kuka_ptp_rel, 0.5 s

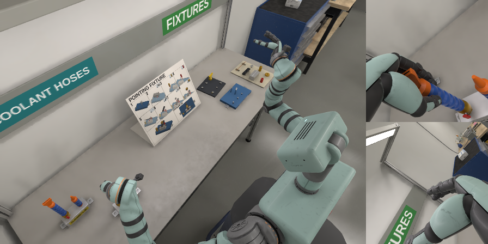R joints 72 37 6 127 114 136 -117, 499 -333 516, 98 8 17, 10 -99 -8, 81, tips 13 -10 103, 18 89 104, 3 90 105. L joints 35 56 15 107 86 -129 76, 509 453 165, 3 0 -100, -92 -39 -3, 13, tips 13 -28 103, 20 -53 105, 5 -54 104. Torso joints 220. Base. Camera 107 460 982, 46 -42 -78, -67 -74 0

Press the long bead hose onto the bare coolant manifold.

R: PTP_REL {A1 -0.12, A2 0.36, A3 0.44, A4 0.61, A5 -0.11, A6 0.77, A7 -0.63}
L: PTP_REL {A1 1.49, A2 2.64, A3 -0.24, A4 0.42, A5 4.27, A6 -2.18, A7 2.62}
L: GRIP(0.1)
